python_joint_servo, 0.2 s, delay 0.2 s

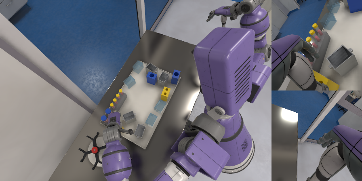R joints 6 65 66 115 71 -106 12, 322 -517 283, 0 -1 -100, 96 -27 0, 96, tips 15 -12 123, 21 106 124, 4 106 125, -12 107 122. L joints 126 88 -106 123 89 -51 -1, 420 290 150, -1 1 -100, -81 59 1, 66, tips 15 -6 124, 24 -87 126, 6 -87 125, -10 -40 66. Torso joints 465. Base. Camera 150 319 1030, 34 -25 -91, -76 -64 -11
right.servo_j([0.100, 1.142, 1.144, 2.012, 1.240, -1.850, 0.214])
right.gripper.move(0.096)
right.move_thumb(0.015, -0.012, 0.123)
right.move_index(0.021, 0.106, 0.124)
right.move_middle(0.004, 0.106, 0.125)
right.move_ring(-0.012, 0.107, 0.122)
left.servo_j([2.191, 1.533, -1.854, 2.150, 1.552, -0.896, -0.012])
left.gripper.move(0.066)
left.move_thumb(0.015, -0.006, 0.124)
left.move_index(0.024, -0.087, 0.126)
left.move_middle(0.006, -0.087, 0.125)
left.move_ring(-0.010, -0.040, 0.066)
torso.move(0.465)
base.move(0.000, 0.000, 0.000)

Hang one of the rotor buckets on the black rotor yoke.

right.servo_j([0.102, 1.142, 1.148, 2.013, 1.242, -1.853, 0.215])
right.move_ring(-0.013, 0.107, 0.122)
left.servo_j([2.293, 1.387, -2.083, 2.312, 1.143, -0.833, 0.595])
left.move_thumb(0.016, -0.006, 0.124)
left.move_index(0.024, -0.088, 0.125)
left.move_ring(-0.010, -0.040, 0.065)
